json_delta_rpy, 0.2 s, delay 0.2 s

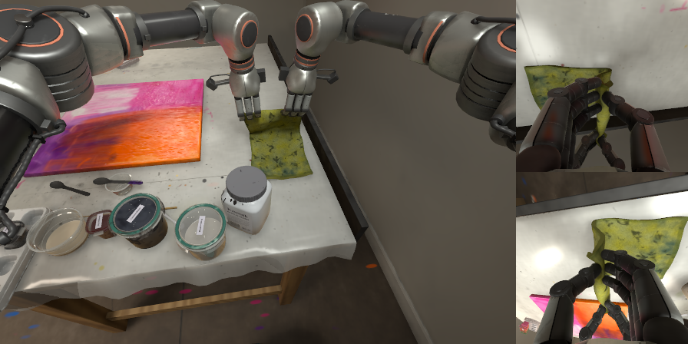R 720 -87 127, 16 12 -98, -98 -11 -17, 2, tips 0 -10 145, 23 8 145, 0 11 147, -23 6 146. L 708 35 125, 18 -8 -98, 98 11 17, 2, tips 0 9 144, 23 -10 146, 0 -11 147, -23 -6 146. Base. Camera 129 2 515, 66 1 -75, 1 -100 0

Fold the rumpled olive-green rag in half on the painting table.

{"right": {"position": {"x": -8.5, "y": -0.6, "z": -2.2}, "rotation": {"roll": -0.1, "pitch": 1.2, "yaw": 0.0}, "grip": 0.00}, "left": {"position": {"x": -8.4, "y": -0.1, "z": -1.3}, "rotation": {"roll": -0.3, "pitch": 1.2, "yaw": 0.1}, "grip": 0.00}}
